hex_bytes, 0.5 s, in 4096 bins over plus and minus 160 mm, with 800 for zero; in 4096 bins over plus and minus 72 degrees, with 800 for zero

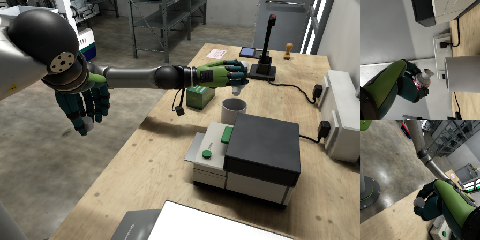R -194 293 390, 0 100 0, -17 0 98, 22, tips 15 29 124, 20 65 126, 4 66 125, -12 60 121, -27 62 109. L 178 361 697, 81 28 52, -59 43 69, 36, tips 19 -22 124, 21 -73 125, 4 -73 125, -13 -70 121, -28 -67 110. Camera 502, -1 59 81, 100 1 0

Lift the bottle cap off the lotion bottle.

800800800800800800EEA8138008008008008008008008008008008008008008008788BC8DE703BAA550C65800800800800800800800800800800800800800800800
